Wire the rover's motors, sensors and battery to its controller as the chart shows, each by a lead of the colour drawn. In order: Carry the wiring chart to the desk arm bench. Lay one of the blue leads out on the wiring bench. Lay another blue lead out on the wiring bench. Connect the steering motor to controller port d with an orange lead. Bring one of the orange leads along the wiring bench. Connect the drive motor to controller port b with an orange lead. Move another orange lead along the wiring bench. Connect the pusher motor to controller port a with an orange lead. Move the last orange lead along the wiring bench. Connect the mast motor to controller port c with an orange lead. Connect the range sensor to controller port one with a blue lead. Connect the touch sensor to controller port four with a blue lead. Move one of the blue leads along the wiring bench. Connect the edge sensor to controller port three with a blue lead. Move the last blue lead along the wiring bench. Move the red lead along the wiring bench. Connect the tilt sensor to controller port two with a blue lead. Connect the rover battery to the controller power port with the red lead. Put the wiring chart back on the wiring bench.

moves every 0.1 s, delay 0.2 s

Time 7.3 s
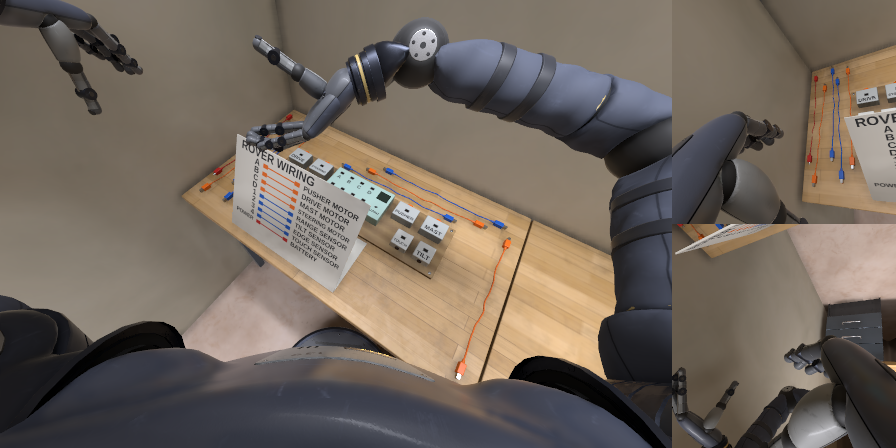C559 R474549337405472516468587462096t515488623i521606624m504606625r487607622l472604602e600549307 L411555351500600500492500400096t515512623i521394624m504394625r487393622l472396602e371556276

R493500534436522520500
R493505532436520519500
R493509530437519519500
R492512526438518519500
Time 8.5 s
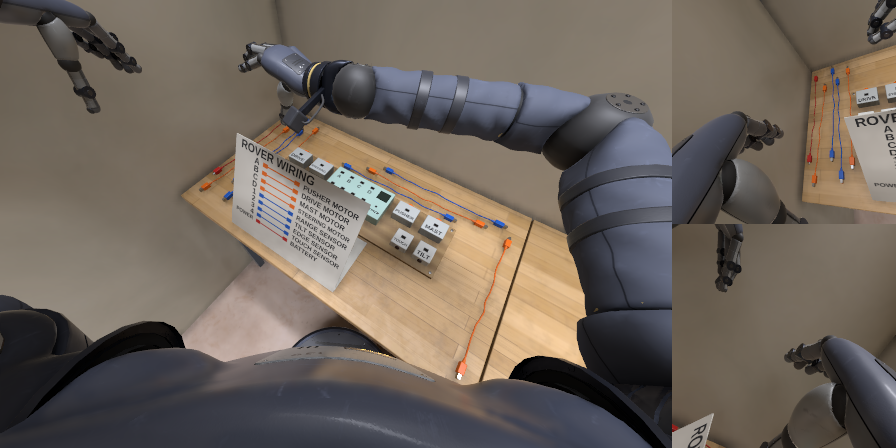C559 R468570369447576537447436556096t515488623i521606624m504606625r487607622l472604602e584550314 L411554351500600500492500400096t515512623i521394624m504394625r487393622l472396602e372556276

R511529501458531509500e486499504
R516523501464530505500
R519518500471526501500
R520513498475523499500
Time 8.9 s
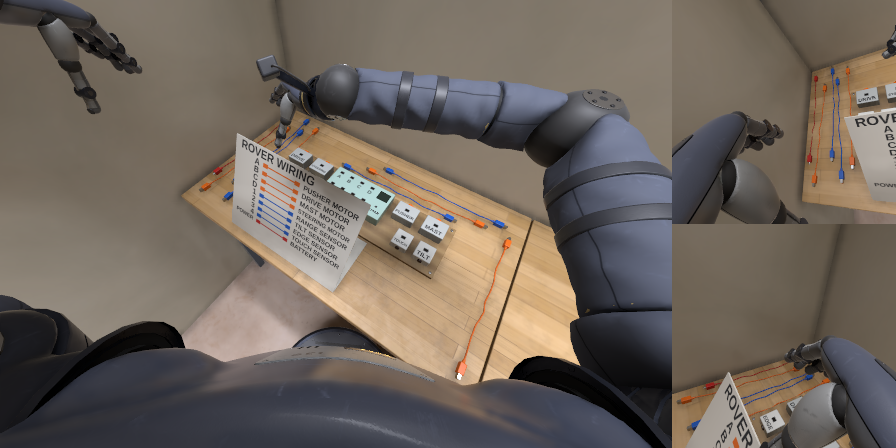C559 R472586368443582506497491600096t515488623i521606624m504606625r487607622l472604602e578550315 L411554351500600500492500400096t515512623i521394624m504394625r487393622l472396602e372556276

R519510496478520498500e494505501
R518508494481516497500e495506501
R517507493483513496500e495505501
R515505492484512496500e495503501
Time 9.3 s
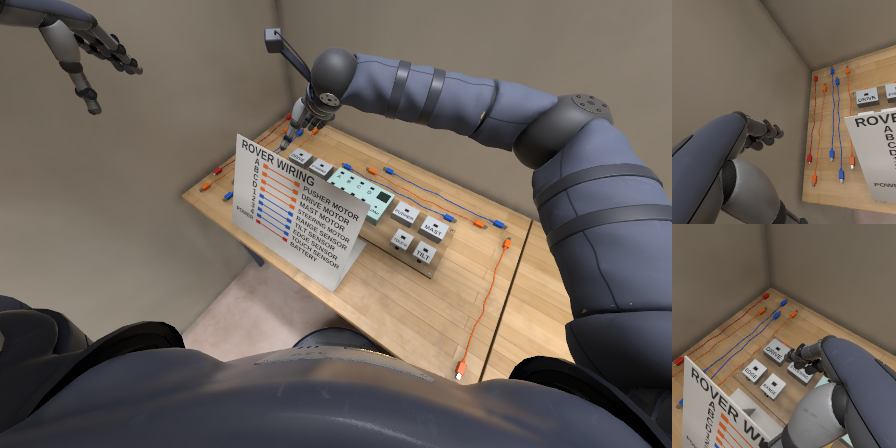C559 R479591366444583496525521594096t515488623i521606624m504606625r487607622l472604602e576552316 L411555351500600500492500400096t515512623i521394624m504394625r487393622l472396602e371556276

R513503491486510497500e498504500
R511502490488508497500e498504500
R510502491489506497500
R507501492491505498500
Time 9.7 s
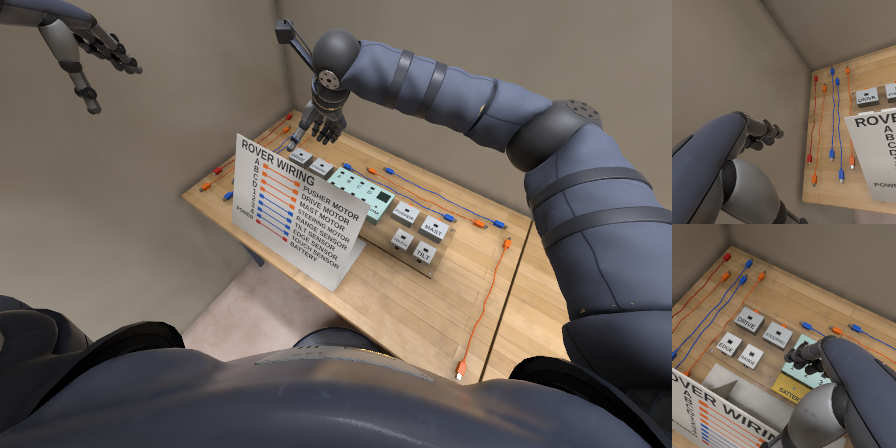C559 R486593362447583486542540581096t515488623i521606624m504606625r487607622l472604602e575554316 L411555351500600500492500400096t515512623i521394624m504394625r487393622l472396602e372556276

R505501494494503498500
R504500496496502499500
R502500498497501499500
R501500499
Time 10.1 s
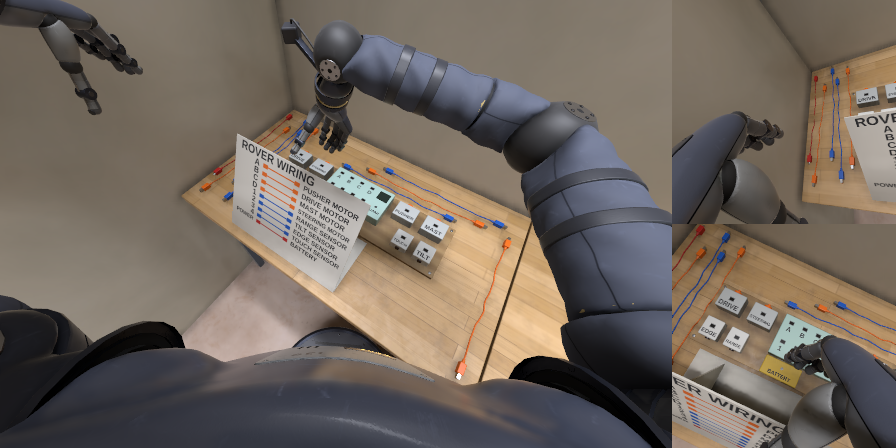C559 R489593359448583480549548573096t515488623i521606624m504606625r487607622l472604602e574554316 L411555351500600500492500400096t515512623i521394624m504394625r487393622l472396602e371556276

R500499500500500500500
hold
hold
R495508498t500505501i500496501m500495500r500495500l500497502
R490517495
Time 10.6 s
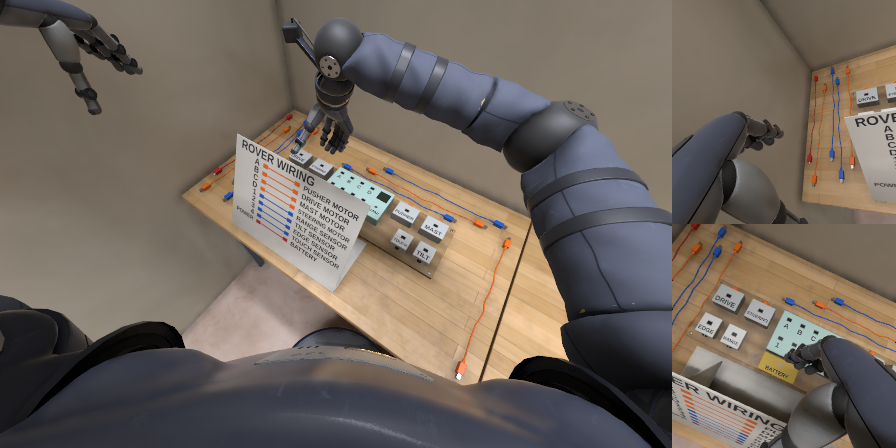C559 R489593359448583479549549572096t515488623i521606624m504606625r487607622l472604602e574554316 L411555351500600500492500400096t515512623i521394624m504394625r487393622l472396602e371556276

R484525493t500505501i500493501m500495500r500495500l500497502
R482529493t500506500i500494500m500495500r500495500l500496502
R482528493t500506500i500495500m500495500r500495500
R484525494t500505500i500496500m500495500r500495500l500497501
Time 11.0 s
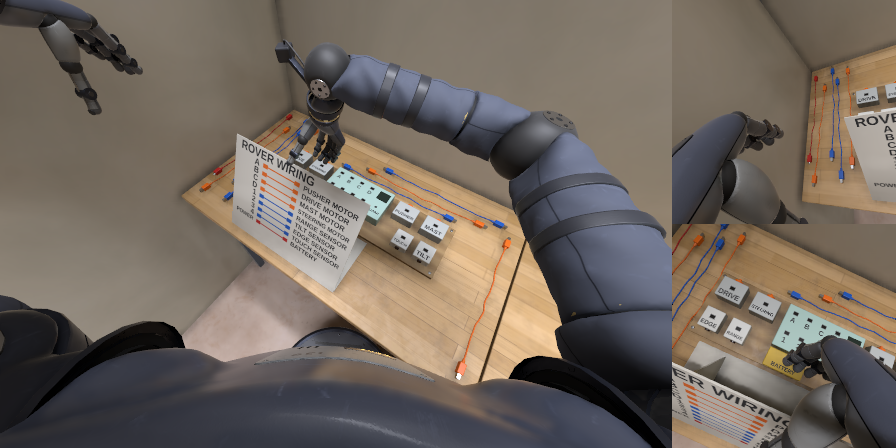C559 R484601356448583479549549572091t515494624i521599626m504601625r488601622l472601604e571558316 L411555351500600500492500400096t515512623i521394624m504394625r487393622l472396602e371556276

R487520495t500505500i500495500m500495500r500495500
R492514496t500506500m500495500r500495500
R496507497t500506500i500496500m500495500r500495500l501493503
R499502499t500505500i500495500m500495500r500495500l501485504
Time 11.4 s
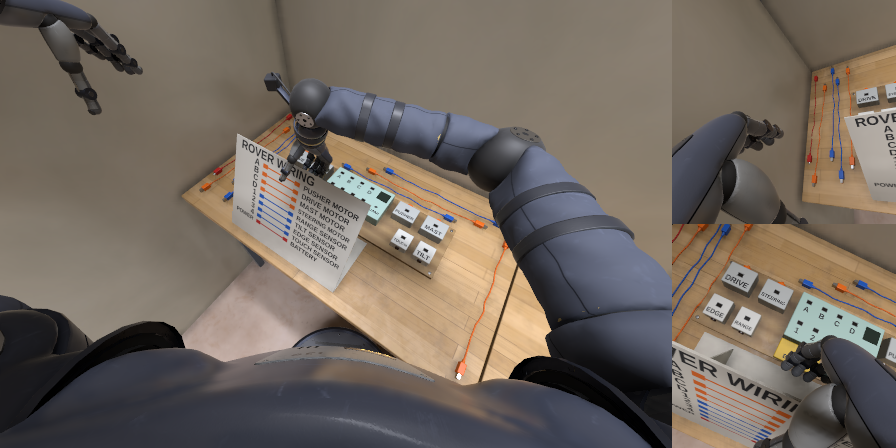C559 R477612354448583479549549572075t515502624i521592625m504593625r488593622l472597606e565564316 L411555351500600500492500400096t515512623i521394624m504394625r487393622l472396602e371556276

Rt500505500i500495500m500495500r500495500l500487503
Rt500505500i500495500m500495500r500495500
Rt500505500i500495500m500495500r500495500l500496500
Rt500504500i500495500m500495500r500495500l500496500
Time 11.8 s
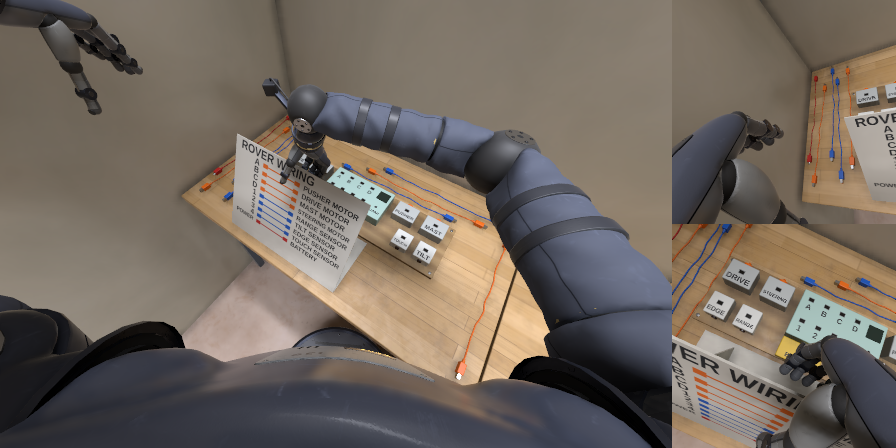C559 R477612354448583479549549572064t515508624i521586625m504588625r488588622l472583610e565565316 L411555351500600500492500400096t515512623i521394624m504394625r487393622l472396602e371556276

Rt500504500i500495500m500495500r500495500l500496500
Rt500504500i500495500m500495500r500495500l500496500
Rt500504500i500495500m500495500r500495500l500496500
Rt500504500i500495500m500495500r500495500l500496500
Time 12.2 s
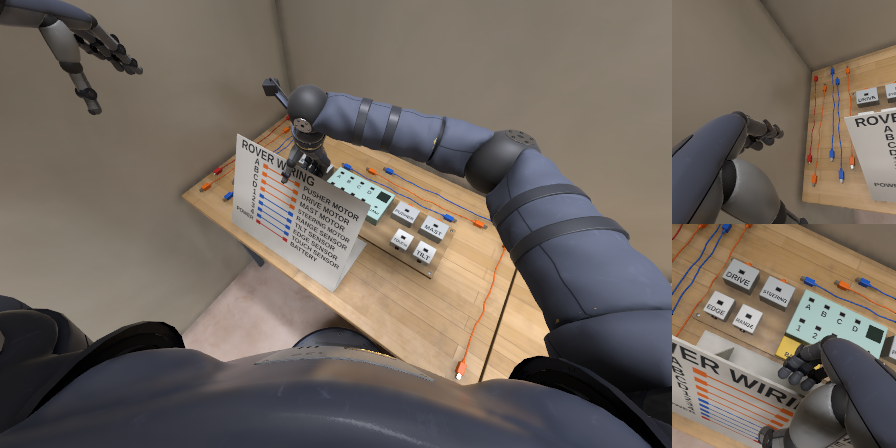C559 R477612354448583479549549572053t515513624i521580625m504581625r488581622l472578609e565565316 L411555351500600500492500400096t515512623i521394624m504394625r487393622l472396602e371556276

Rt500504500i500495500m500495500r500495500l500496500
Rt500504500i500495500m500495500r500495500l500496500
Rt500504500i500495500m500495500r500495500l500495500
Rt500504500i500495500m500495500r500495500l500495500
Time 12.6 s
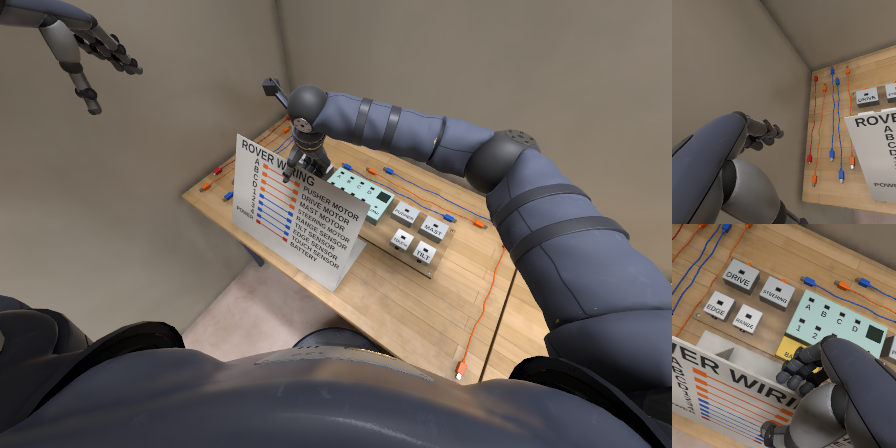C559 R477612354448583479549549572041t515518624i521574625m504575625r488575622l472573609e565565316 L411555351500600500492500400096t515512623i521394624m504394625r487393622l472396602e371556276

Rt500504500i500495500m500495500r500495500l500495500
Rt500504500i500495500m500495500r500495500l500494500
Rt500504500i500495500m500495500r500495500l500494500
Rt500505500i500494500m500495500r500495500l501494500
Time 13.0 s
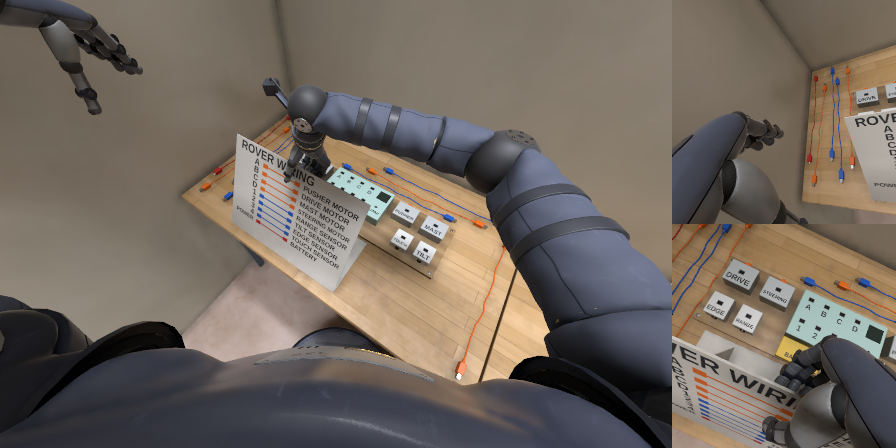C559 R477612354448583479549549572030t515523624i521567626m504568625r488568622l472567610e565565316 L411555351500600500492500400096t515512623i521394624m504394625r487393622l472396602e371556276

Rt500505500i500494500m500495500r500495500l501494500
Rt500505500i500494500m500495500r500495500l500494500
Rt500505500i500494500m500495500r500495500l500494500
Rt499505500i500494500m500495500r500495500l500495500
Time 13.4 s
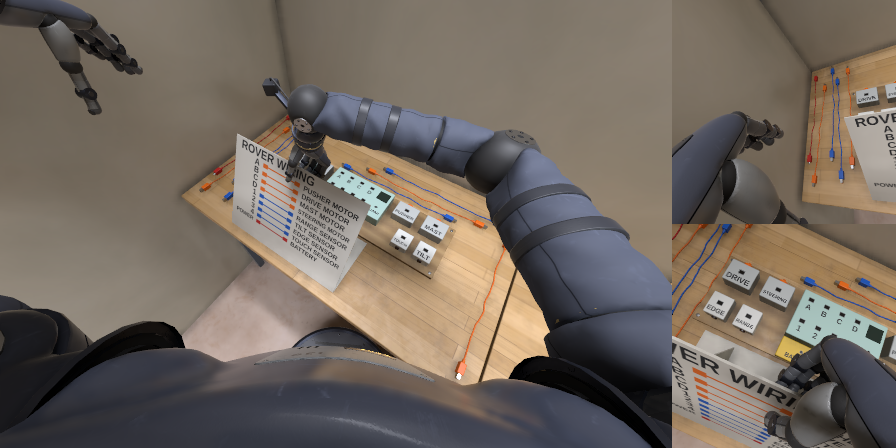C559 R477612354448583479549549572018t516528624i521560626m504562625r488562622l473559610e565565316 L411555351500600500492500400096t515512623i521394624m504394625r487393622l472396602e371556276

Rt499505500i500494500m500495500r500495500
Rt500505500i500495500m500495500r500495500
Rt500505500m500495500r500495500
R500499499501500500500t500505500i500498499m500495500r500496500
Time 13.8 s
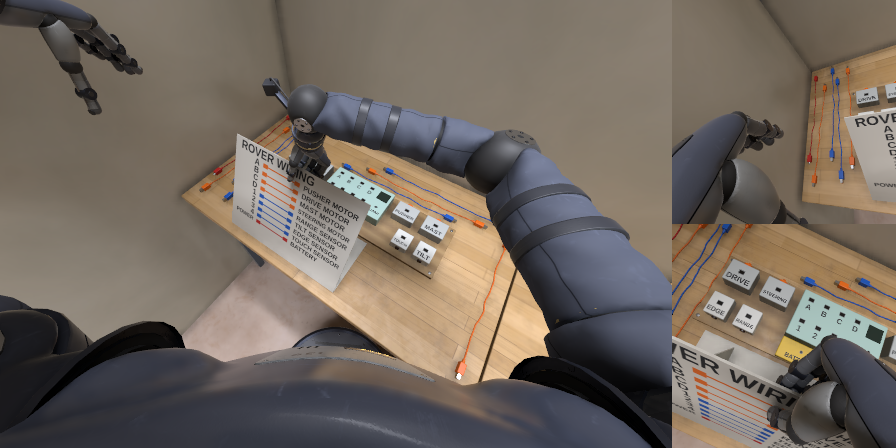C559 R477612354448583479549549572004t515535624i521553626m504555626r488555622l472553610e565565316 L411555351500600500492500400096t515512623i521394624m504394625r487393622l472396602e371556276

R498498497
R497498496501500499500t501514495i499490497m500497498r500495500l500496500
R497498496502500499500t503528487i499484493m500494496
R498498496502500499500t505538479i498479490m500492494r501494497
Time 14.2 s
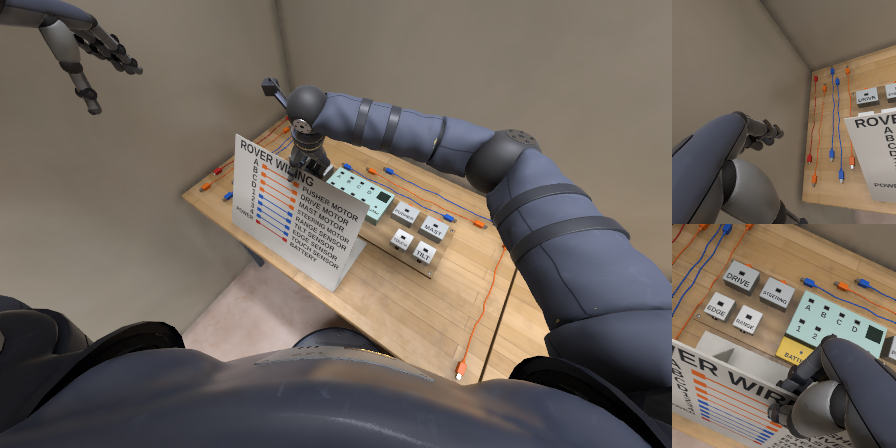C559 R477612353448583480550548572000t515536625i521551626m504551626r488551622l472553610e565565316 L411555351500600500492500400096t515512623i521394624m504394625r487393622l472396602e371556276

R498497496501500499500t506536480r501492496l501497499
R498496497501500499500t506536481i500476489m501491495
R498497497502500499500t505535481r501494497
R498497496502500499500r502494497
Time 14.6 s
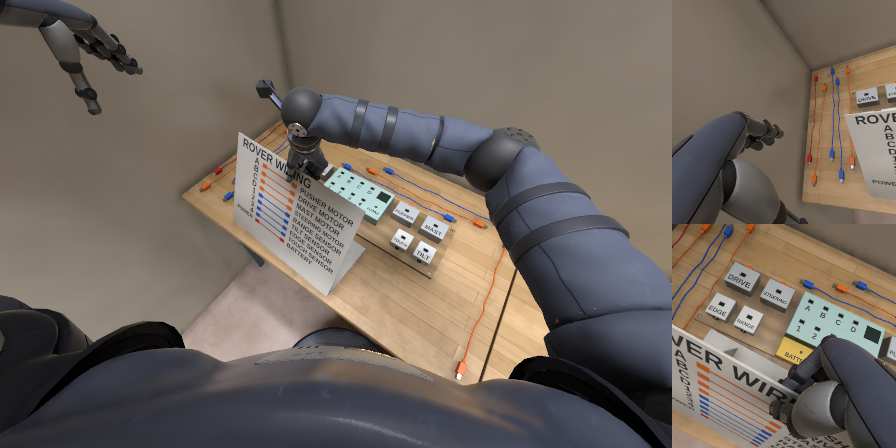C559 R476611352450585482550546574000t515539624i521551626m503551624r487549622l472549610e564564316 L411555351500600500492500400096t515512623i521394624m504394625r487393622l472396602e371556276

R498496496501500499500
R498496496501500499500
R498497496501500498500
R499498497
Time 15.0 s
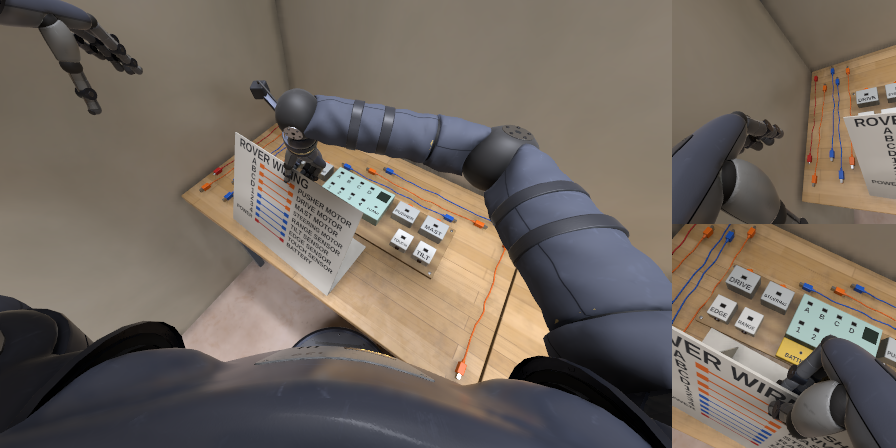C559 R475610350451586484551543575000t516539624i522550626m503550624r487549622l472548609e563563316 L411555351500600500492500400096t515512623i521394624m504394625r487393622l472396602e371556276

hold
hold
R498491497501500499500
R496482494503500498500
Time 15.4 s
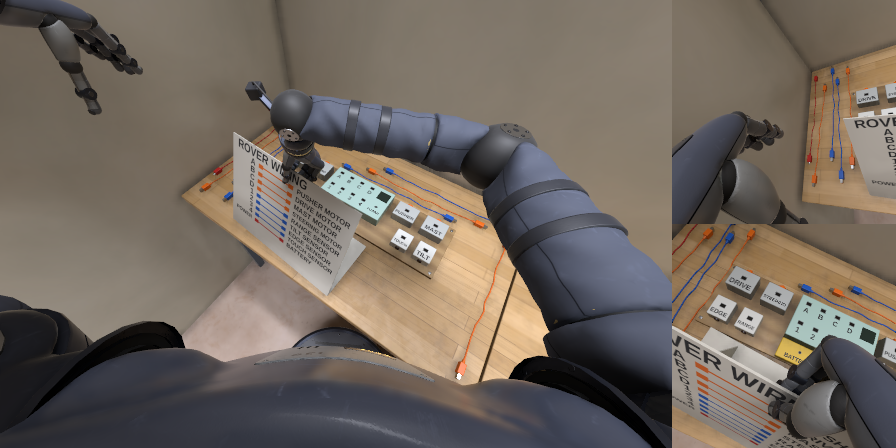C559 R474610349452587485551541575000t516539624i522550626m503550624r488549622l472548609e562562316 L411555351500600500492500400096t515512623i521394624m504394625r487393622l472396602e372556276

R495472492504499498500t503536480m501492496l499500500
R495466492503498498500l500500499e495479502
R501460495502498498500e498475502
R508458499502498498500e504474502
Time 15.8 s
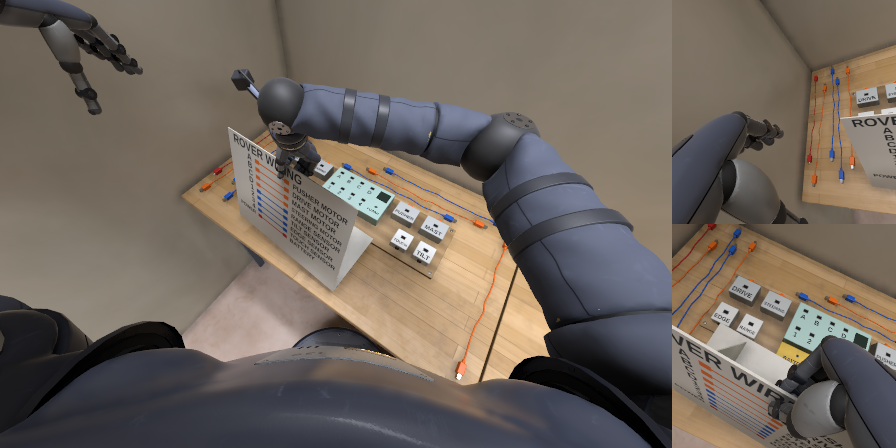C559 R473601347455588488552537577000t516539624i522551626m503550624r488548622l472548609e560559317 L411555351500600500492500400096t515512623i521394624m504394625r487393622l472396602e372556276

R518466502501498499500
R525477504501497499500
R526486503
R521492502500498500500
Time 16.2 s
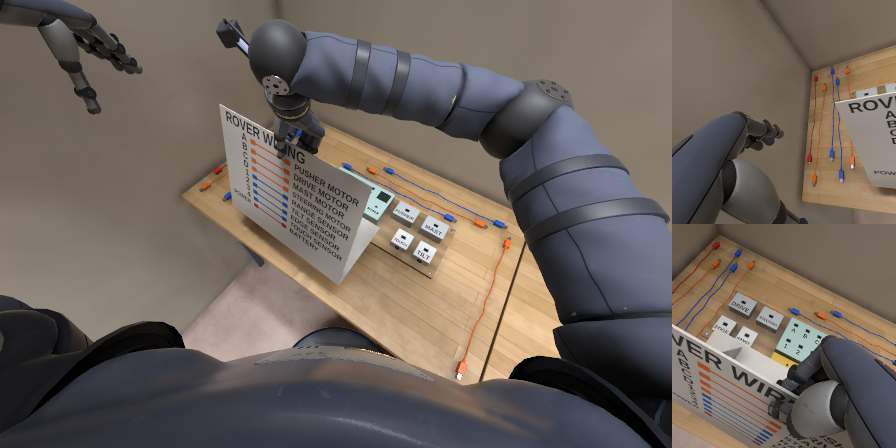C559 R478586347457590490550533580000t516539624i522550626m503550624r488548622l473548608e563548317 L411555351500600500492500400096t515512623i521394624m504394625r487393622l472396602e372556276

R511496501
hold
R500499500
Rt502536480
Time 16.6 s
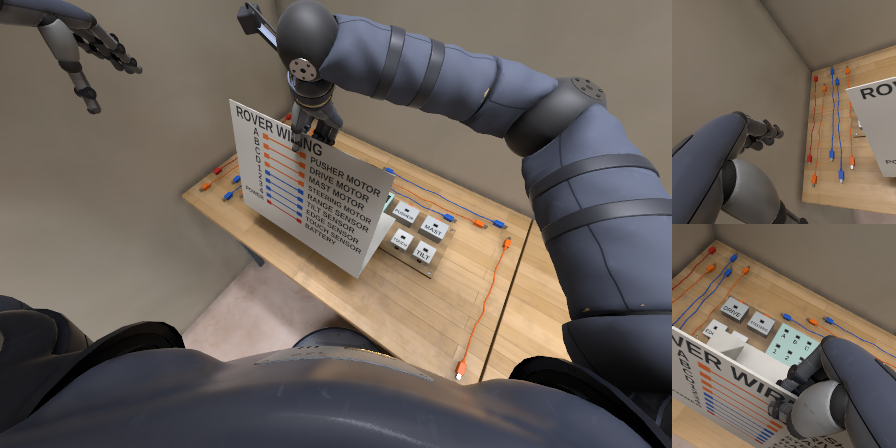C559 R484583348458590489548533581000t516539624i522550626m503550624r488548622l473548608e570547317 L411554351500600500492500400096t515512623i521394624m504394625r487393622l472396602e371556276

B500500499
B500500491
B500500475
L502500500 B500500457
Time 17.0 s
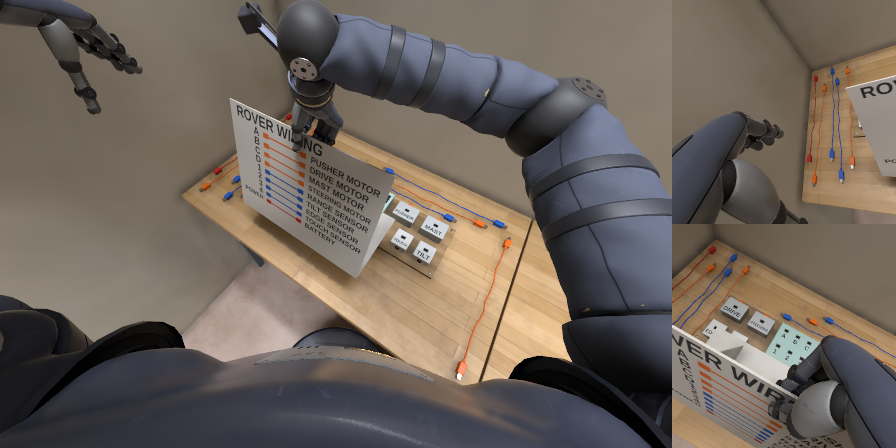C559 R485583348458590489548533581000t516538624i522550626m503550624r488548622l473548608e570547317 L411554351500600500492500400096t515512623i521394624m504394625r487393622l472396602e371556276

R503499501 B500500444
R504499501 L504499501 B500500437
R503499500 L503499501 B500500435
B500500438
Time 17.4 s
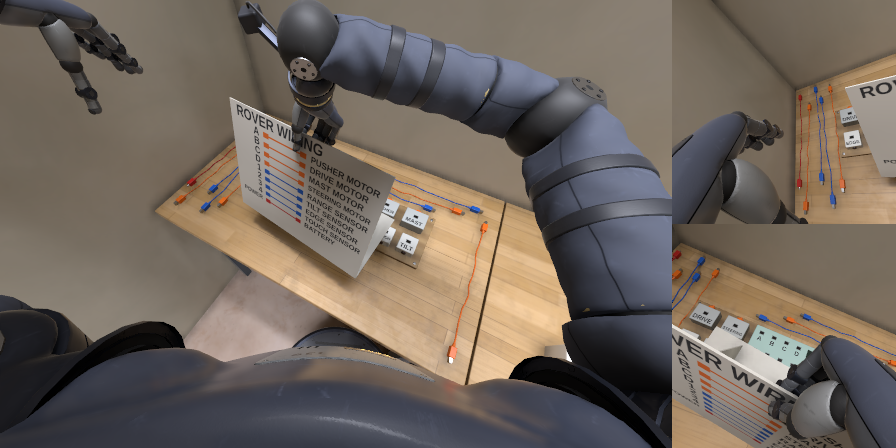C559 R485583348458590489548533581000t516538624i522550626m503550624r488548622l473548608e571547316 L411555351500600500492500400096t515512623i521394624m504394625r487393622l472396602e372556276

B500500446
Rt501536480 B500500459
R499499499 L499500498 B500500476
L498500498
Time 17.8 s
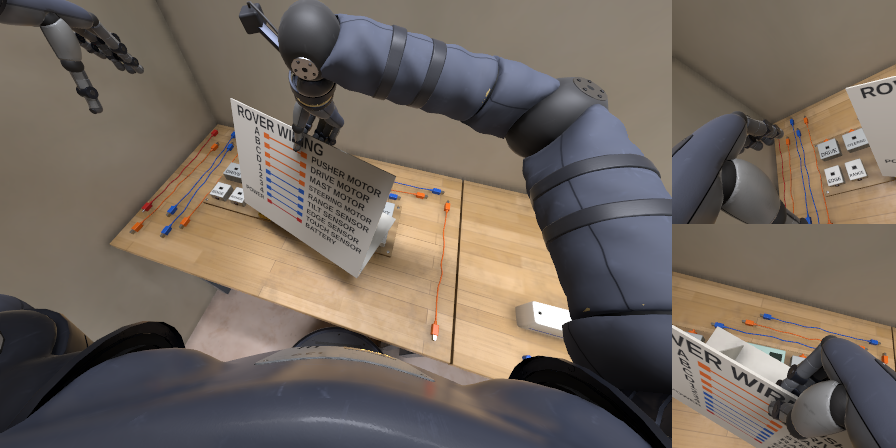C559 R485583348458590489548533581000t516538624i522550626m503550624r488548622l473548608e570547317 L411554351500600500492500400096t515512623i521394624m504394625r487393622l472396602e371556277

R497499499 L497500498
hold
hold
R502499500 L501499500
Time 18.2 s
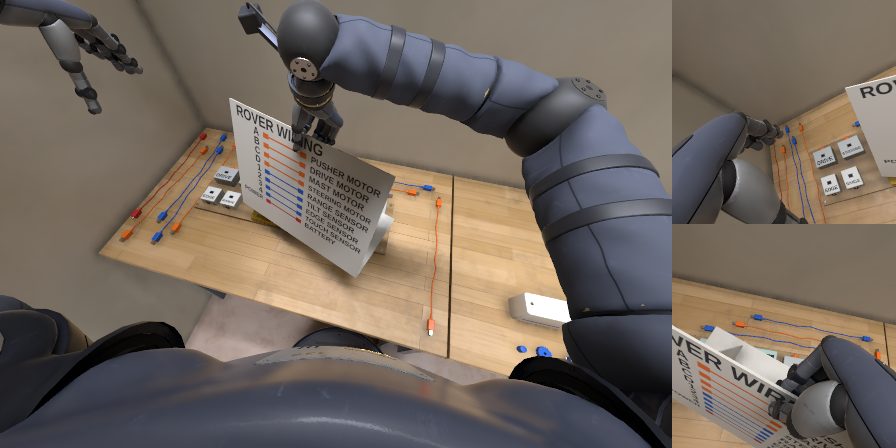C559 R484583348458590489548533581000t515538624i522550626m503550624r488548622l473548608e571547317 L411555351500600500492500400096t515512623i521394624m504394625r487393622l472396602e372556276

hold
hold
hold
R511499502500499500500
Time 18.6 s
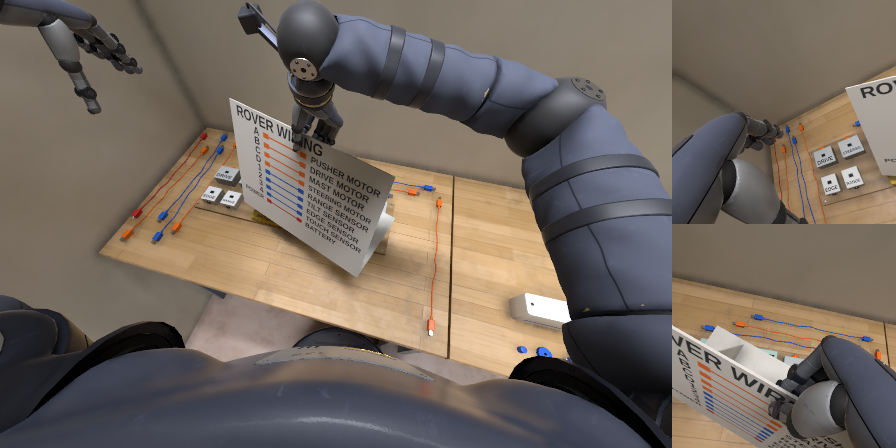C559 R484583348458590489548533581000t515538624i522550626m503550624r488548622l473548608e570547317 L411554351500600500492500400096t515512623i521394624m504394625r487393622l472396602e371556276

R524499505
R536498507500498501500
R544498508500497501500
R550498509500497501500
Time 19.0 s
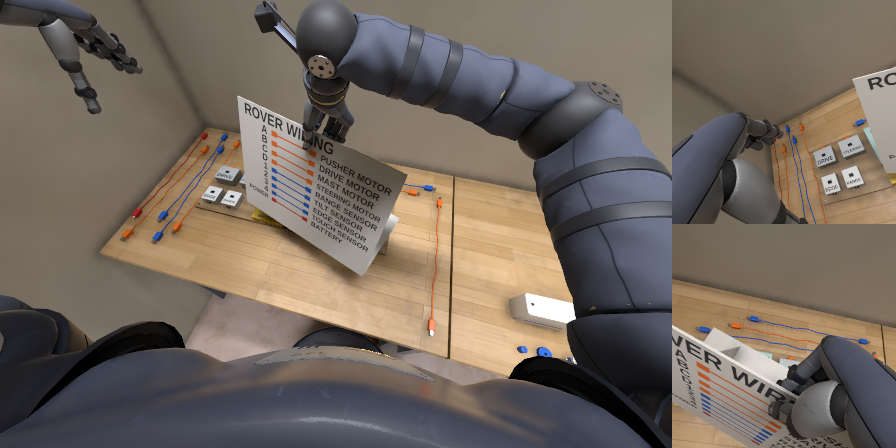C559 R491583349458590489547533582000t515538624i522550626m503550624r488548622l473548608e575548316 L411555351500600500492500400096t515512623i521394624m504394625r487393622l472396602e372556276

R553498510500497501500e547502482
R555498510500496501500
R555498509500496501500
R555498508499497500500t500537480
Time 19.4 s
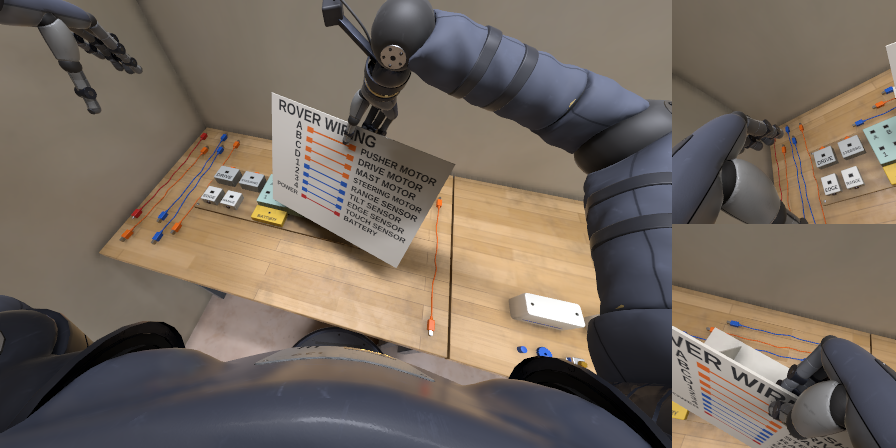C559 R513582354457589487543533584000t515538624i522550626m503550624r488548622l473548608e594550310 L411554351500600500492500400096t515512623i521394624m504394625r487393622l472396602e372556276

R555498507499497500500
R555498506500497501500e535500472
R554499505500497501500 Le500500500
R555498505500497501500
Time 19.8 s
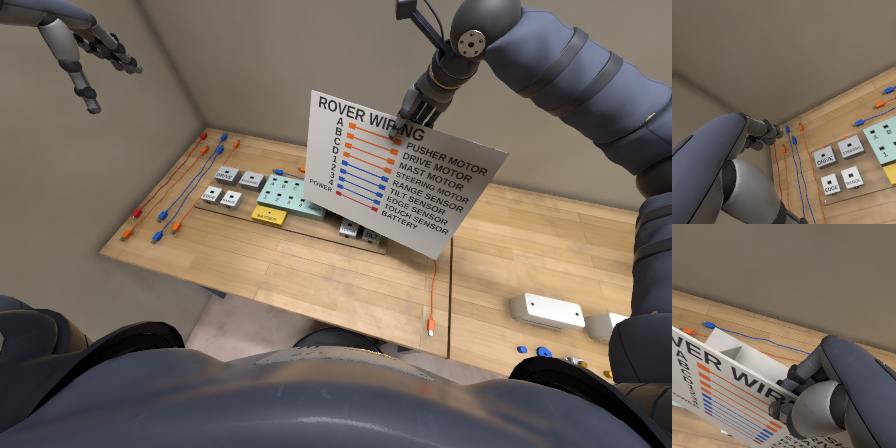C559 R537582357457589484538534586000t515538624i522550626m503550624r488548622l473548608e611552299 L411554351500600500492500400096t515512623i521394624m504394625r487393622l472396602e371556276

R555498503500497501500
R556500501500497500500
R555499500500497500500
R555499498500497500500
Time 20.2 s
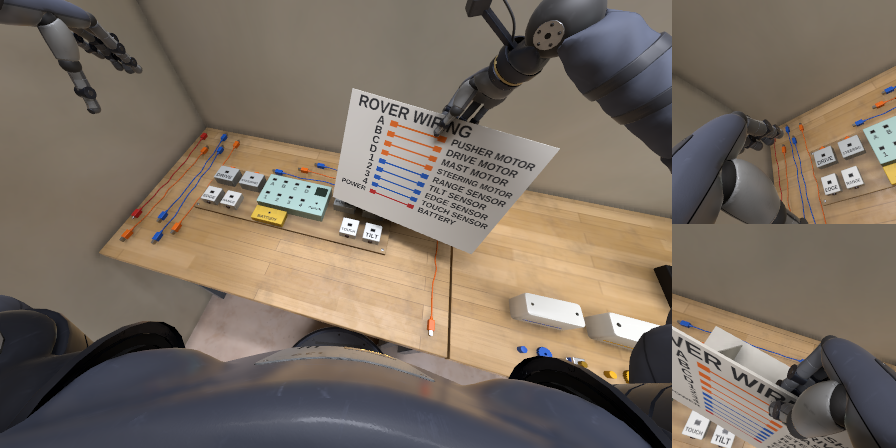C559 R561582359456588482533534588000t515538624i522550626m503550624r488548622l473548608e623552287 L411554351500600500492500400096t515512623i521394624m504394625r487393622l472396602e371556276

R555499496500498500500
R554499493500498500500
R554500490500497500500
R554500488e512496475
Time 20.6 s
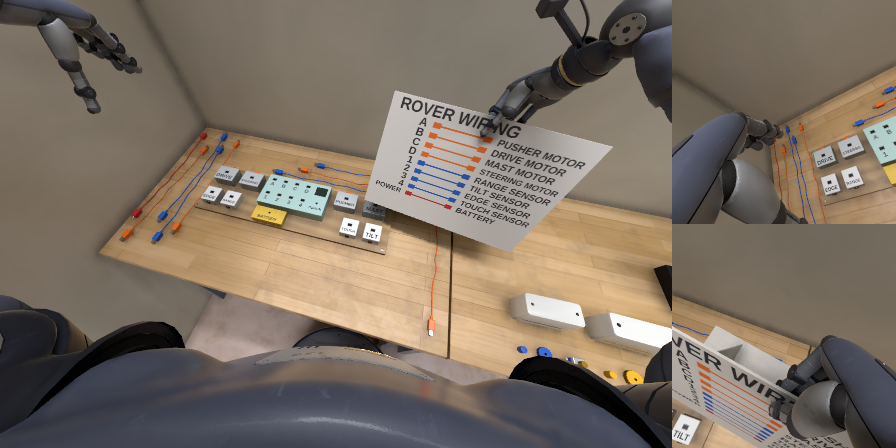C559 R585582358457588481530534589000t515538624i522550626m503550624r488548622l473548608e631553275 L411554351500600500492500400096t515512623i521394624m504394625r487393622l472396602e371556276

R553500486500498500500
R552500484500498500500
R552501483499498500500
R551501481499498500500
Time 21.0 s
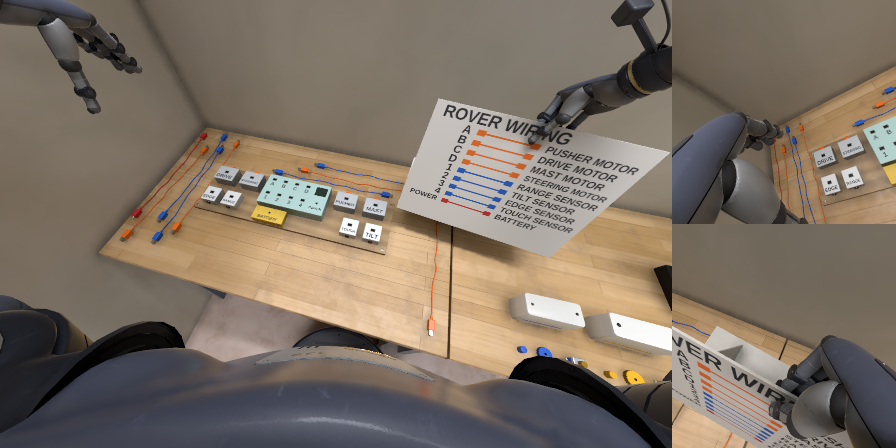C559 R609582352458588480526534590000t515538624i522550626m503550624r488548622l473548608e636552264 L411554351500600500492500400096t515512623i521394624m504394625r487393622l472396602e371556276

R550502479499498500500
R549502476499498500500
R548502473i497476488r501494497
R546504470499499500500
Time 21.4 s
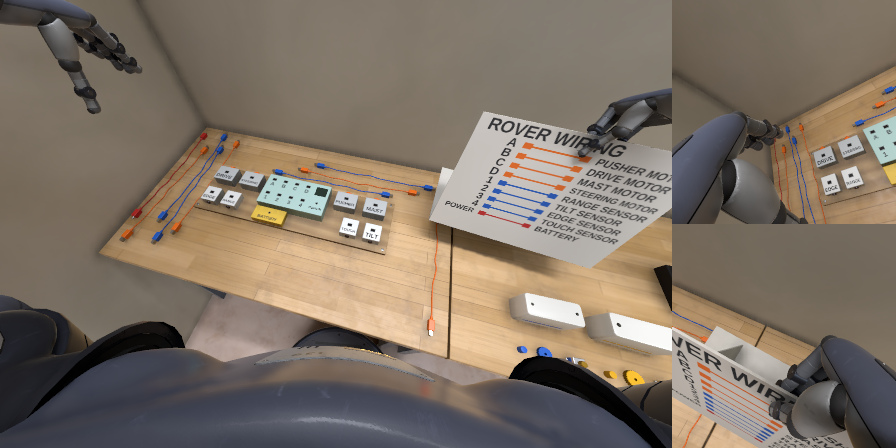C559 R631583344458588477524535591000t515538624i522550626m503550624r488548622l473548608e639552256 L411554351500600500492500400096t515512623i521394624m504394625r487393622l472396602e371556276

R544508470498499501500
R541517474497499501500
R536524479497499501500
R527530487497499500500
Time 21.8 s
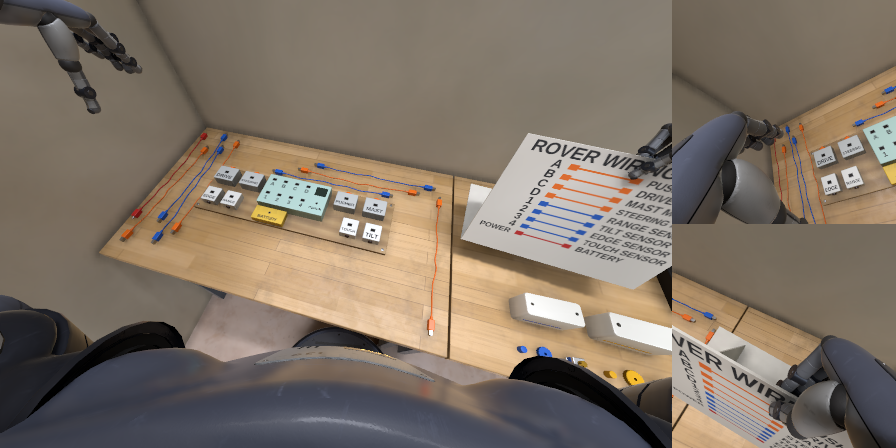C559 R651586331457587475522537590000t515538624i521550626m503550624r487548622l473548608e641552248 L411554351500600500492500400096t515512623i521394624m504394625r487393622l472396602e371556276

R517531495497499500500
R508527500497500501500e498503509
R503520502498500500500
R501509501
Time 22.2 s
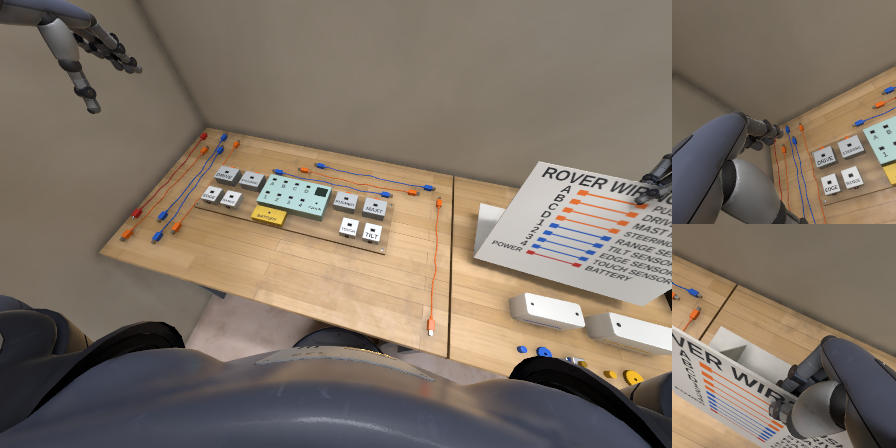C559 R662600326457585471520541589000t515538624i521550626m503550624r487548621l473548608e640554249 L411554351500600500492500400096t515512623i521394624m504394625r487393622l472396602e371556276

R500502500
hold
hold
hold
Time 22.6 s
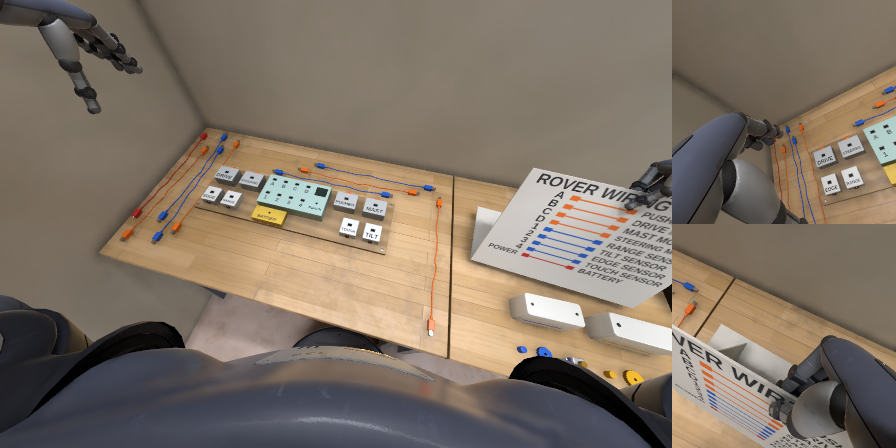C559 R662604326457585470520542589000t515538624i521550626m503550624r487548622l473548608e640554251 L411554351500600500492500400096t515512623i521394624m504394625r487393622l472396602e371556276

hold
hold
R499498499t499537480
hold
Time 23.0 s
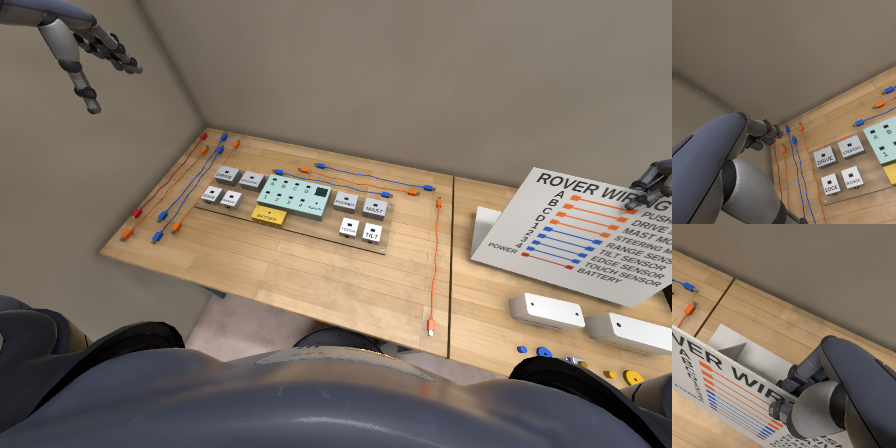C559 R662604327457585470520542589000t515538624i521550626m503550624r487548622l473548608e640554251 L411554351500600500492500400096t515512623i521394624m504394625r487393622l472396602e371556276

hold
R500499500499500501500
hold
R500501502
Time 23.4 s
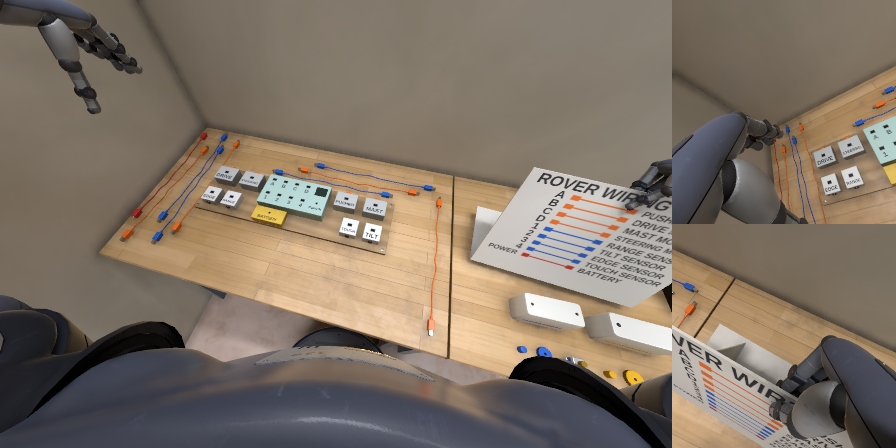C559 R662604326457585470520542589000t514538624i521550626m503550624r487548622l473548608e640554251 L411554351500600500492500400096t515512623i521394624m504394625r487393622l472396602e371556276

R501505503499500501500
R502509504498500501500
R503511506497500501500
R503511507496500501500
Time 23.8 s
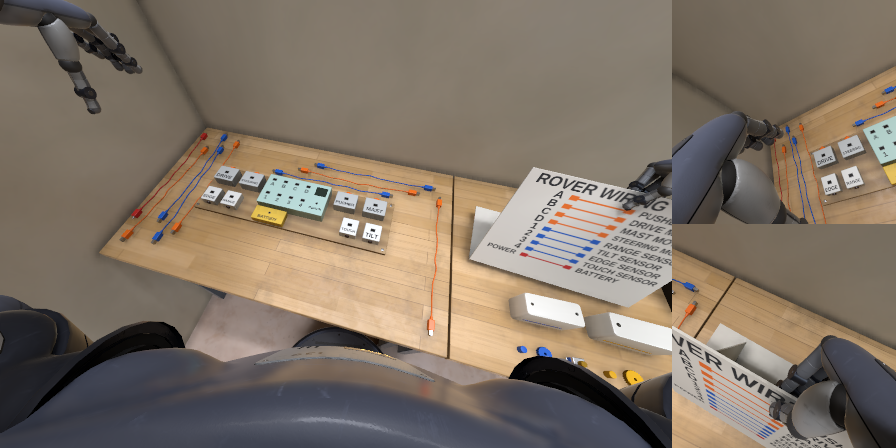C559 R663605327455584469519543588000t514538624i521550626m503550624r487548622l473548608e640555253 L411554351500600500492500400096t515512623i521394624m504394625r487393622l472396602e371556276

R502509508496500501500
R502507509496500501500
R503506508496500501500
R503506508496500501500
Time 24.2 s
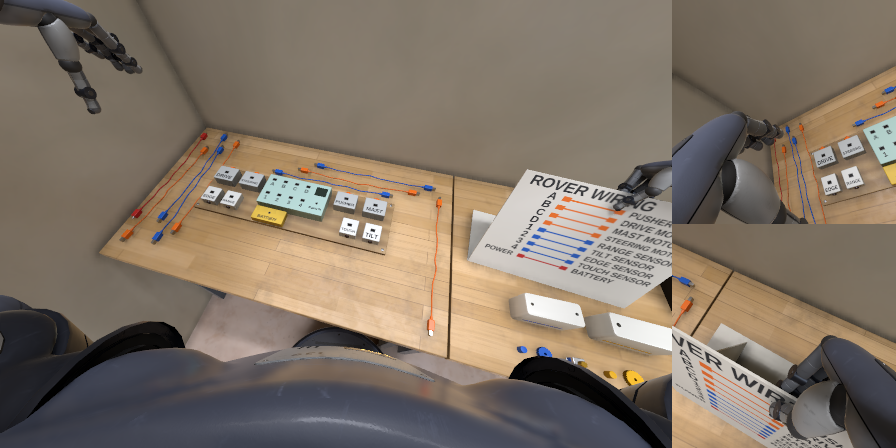C559 R664610330454581465519548586000t514538624i521550626m503550624r487548622l473548608e637557261 L411554351500600500492500400096t515512623i521394624m504394625r487393622l472396602e371556276

R502505507496500501500
R501504506
R501502503498499500500e481494531
R500501501e483494526
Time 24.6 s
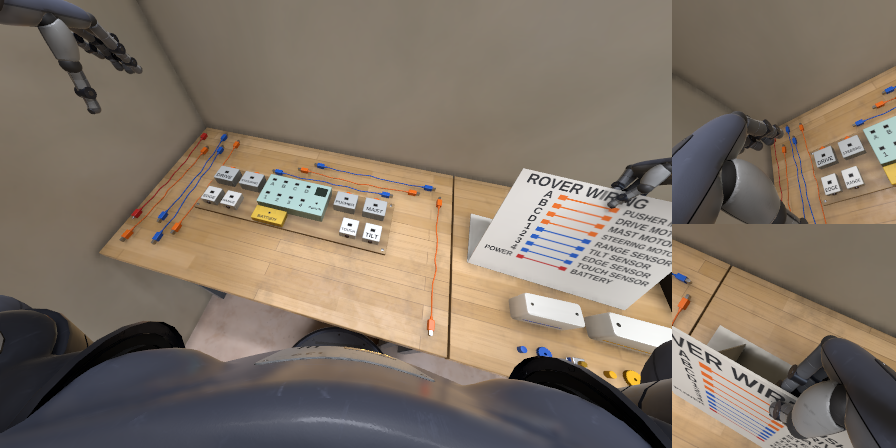C559 R665612334452578460518553583000t514538624i521550626m503549624r487548621l473548608e631557276 L411554351500600500492500400096t515512623i521394624m504394625r487393622l472396602e371556276

hold
R500501501
hold
hold
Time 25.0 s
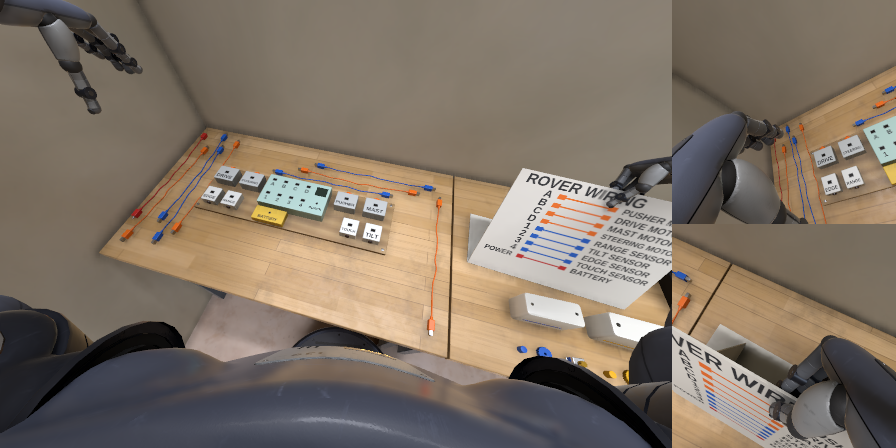C559 R665612334453578459517554582000t514538624i521550626m503549624r487548621l473548608e625556285 L411555351500600500492500400096t515512623i521394624m504394625r487393622l472396602e372556276

R500500500
Rt500538479m502494497
hold
hold
Rt499524490i499485494m500496499r501496498
